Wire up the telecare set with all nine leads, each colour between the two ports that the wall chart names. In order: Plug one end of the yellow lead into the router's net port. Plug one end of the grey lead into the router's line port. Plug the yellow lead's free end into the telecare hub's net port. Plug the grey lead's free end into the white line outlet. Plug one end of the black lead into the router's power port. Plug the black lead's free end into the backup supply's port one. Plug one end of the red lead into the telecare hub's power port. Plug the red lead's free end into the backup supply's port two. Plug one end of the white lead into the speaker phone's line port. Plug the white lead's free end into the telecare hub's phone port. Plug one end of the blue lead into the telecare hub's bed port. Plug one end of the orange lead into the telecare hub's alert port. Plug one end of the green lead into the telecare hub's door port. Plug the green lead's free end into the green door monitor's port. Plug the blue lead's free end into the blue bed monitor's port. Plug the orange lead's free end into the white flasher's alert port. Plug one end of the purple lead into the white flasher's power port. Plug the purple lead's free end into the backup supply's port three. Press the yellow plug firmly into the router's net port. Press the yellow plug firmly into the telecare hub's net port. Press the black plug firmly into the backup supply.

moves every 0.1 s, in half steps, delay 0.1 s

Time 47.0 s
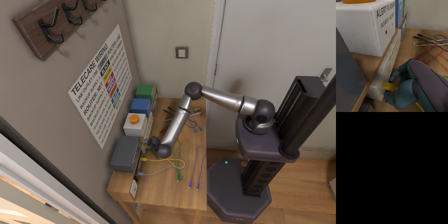C547 R448754409440580508516502599016t515525624i515569625m507544568r490541562l479540556e520667437

R527472501500498500500m500499504r500500502l500500502
R565452507500494500500r500500502
R605442515501486499500t501500501m500501502e539434557
R636446529501480499500r500500501l500500501e555424575
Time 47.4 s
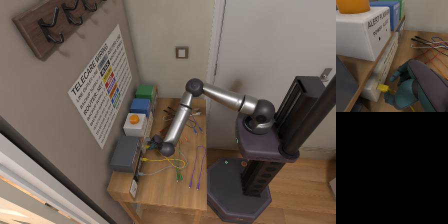C547 R454749410440580507514502599015t514525624i515568625m507542572r490540565l478540558e521663439

R644460538501474496500r500500501e564430581
R615488539501478496500m499501501
R578510531501482496500
R541518518501490499500
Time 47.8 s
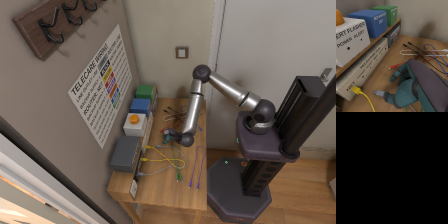C547 R476744415441580500501501600015t515525625i515568625m506543574r490540566l478539559e531651452

hold
R509504503
hold
hold
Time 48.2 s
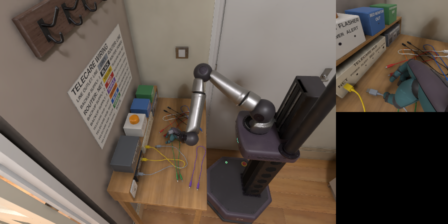C547 R479746416441581498498501600015t515525625i515568625m506544574r490540566l478539559e532651454

hold
R483516500500494500500
R465532499500488500500
R453548497
R456552497
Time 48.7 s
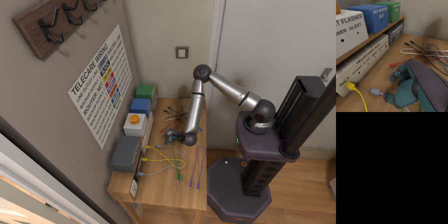C547 R476749416441581496494501600015t515525625i515568625m506544574r490540566l478539559e532652454

R465548496
R472540498
R477532498
R480530498e489534495
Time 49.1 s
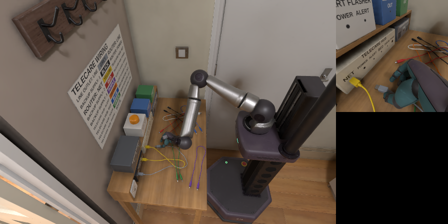C547 R469757416441581495493501600015t515525625i515568625m506544574r490540566l478539559e528659451

R484522499e491526495
R490516499e494518497
hold
hold
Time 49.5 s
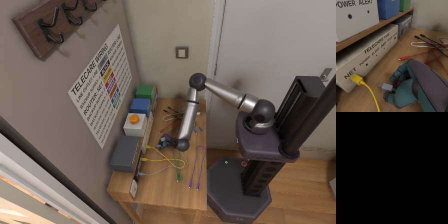C547 R466761415441581495493500600015t515525625i515568625m506544574r490540566l478539559e526663450

hold
Rt499506500i500495500
hold
Rt499506500i500495500
Rt499506499i500495500
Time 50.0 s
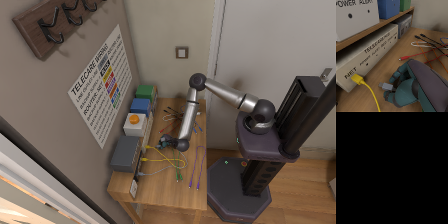C547 R466761415441581495493501600010t516529625i515565625m506544574r490540566l478539559e526663450

Rt499506499i500495500
Rt499506499i500495500
Rt499501499i500498499
Rt500506498i501493498m500500499r500500499l501500500
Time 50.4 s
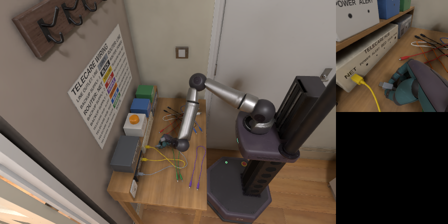C547 R466761415441581495493501600004t516533625i515561626m506544574r490540566l478539559e526663450

Rt501511496i502489496m500500497r500500497l501500497
Rt500508498i501493498
Rt500506498i501495498m500500497r500500497
Rm500500497r500500497l500500498
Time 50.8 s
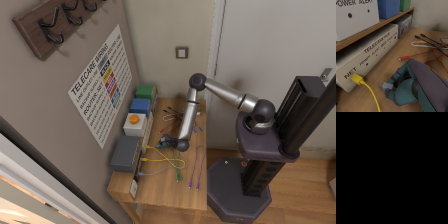C547 R466761415441581495493501600003t516534624i516559625m506544572r490540564l479540557e526663450

Rm500500497l500500498
Rm500500497r500500497l500501498
hold
Rm500500497r500501498l500501498
R504496499
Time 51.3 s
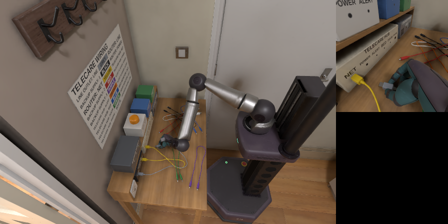C547 R466761415441581495493501600003t516534624i516560625m506544568r490540559l479540554e526663450

R515486493t501507498i501493498m500500498r500501499
R531468482m500500498r499501499
R549442467500502500500
R563418452501504501500
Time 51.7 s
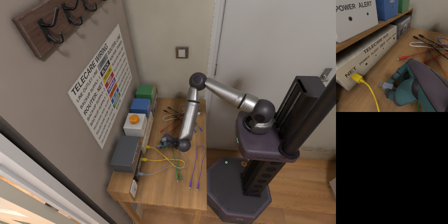C547 R469758414441581495493501600003t516534624i516560625m506544565r490542558l478541552e527662450

R570402436501506501500t501508498i501492498r500501499l500501499e504448479
R567394428500506503500t501509497i501491497m500500499r500501498
R562394421500506506500t501511497i501489496
R558392417500506511500t501513496i502487495m500501499
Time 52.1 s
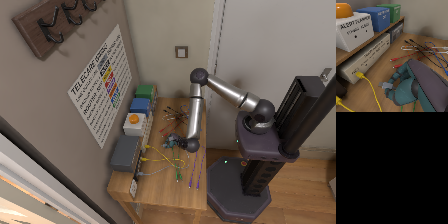C547 R480742403440580497496500600003t516534624i516559625m506544564r490543557l478542552e527653447

R555394411500504517500t501514496i502486495e497426419
R552394411500504523500t502516495i503485495e509398392
R552394411501504528500e526378369
R551394413499504533500e544376362
